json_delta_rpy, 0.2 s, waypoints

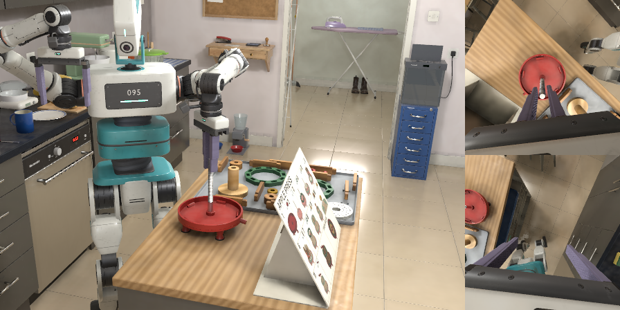R 360 -230 1260, 0 0 -100, -34 -94 0, 128. L 575 183 1089, 0 0 -100, -95 -30 0, 24. Base. Camera 1996 -168 1679, -90 27 -35, 28 96 2

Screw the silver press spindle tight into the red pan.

{"right": {"position": {"x": 0.0, "y": 0.1, "z": 0.1}}, "left": {"position": {"x": 0.0, "y": 0.0, "z": 0.3}, "rotation": {"roll": 0.0, "pitch": 0.0, "yaw": 11.7}, "grip": 0.00}}
